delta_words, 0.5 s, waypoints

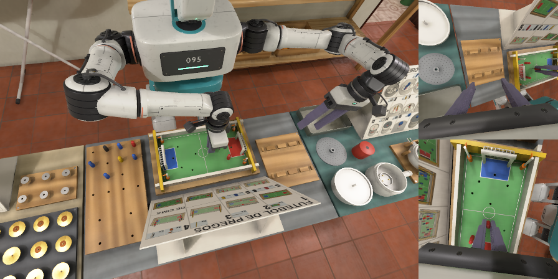R 65 711 335, 0 100 0, -23 0 97, 12. L 401 608 385, -33 94 -8, -92 -34 -22, 76. Base. Camera 747, 7 89 46, 100 -8 0

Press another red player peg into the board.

R down 2 near 2 tipaway 0 close 12 L right 0
